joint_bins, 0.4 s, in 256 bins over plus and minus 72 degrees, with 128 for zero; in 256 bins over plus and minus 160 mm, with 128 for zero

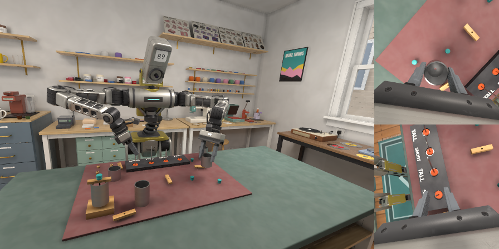R joints 97 61 -110 120 -74 52 -40, 374 -139 938, 0 50 -87, 100 1 0, 35. L joints 91 37 -95 78 -83 68 -20, 562 158 952, 16 -27 -95, -86 -50 0, 51. Torso joints 419. Base. Camera 1206 -222 1269, -90 38 -22, 38 92 6

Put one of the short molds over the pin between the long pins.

127 133 133 105 144 141 99 145 141 134 132 155 132 138 143 105 129 128 128 128
